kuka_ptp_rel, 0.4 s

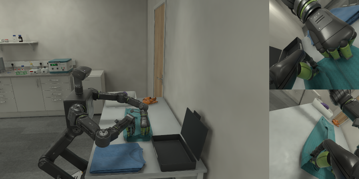R joints 72 48 -79 109 99 -59 -36, 413 -94 49, 0 2 -100, 1 100 2, 2, tips 15 37 125, 21 53 126, 5 55 126, -13 48 122, -28 49 110. L joints 80 7 -84 60 105 -59 -45, 531 -95 50, 0 -3 -100, 1 100 -3, 1, tips 15 -34 125, 21 -49 125, 9 -51 126, -12 -47 122, -28 -49 109. Torso joints 348. Base. Camera 426 -1432 852, 3 95 -30, 100 -4 -2

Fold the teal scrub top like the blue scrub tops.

R: PTP_REL {A1 -0.74, A2 -0.25, A3 -2.02, A4 -0.83, A5 -0.67, A6 2.15, A7 -1.18}
R: GRIP(0.0)
L: PTP_REL {A1 -1.86, A2 -0.65, A3 -0.21, A4 -1.54, A5 -0.59, A6 1.02, A7 -1.62}
L: GRIP(0.0)
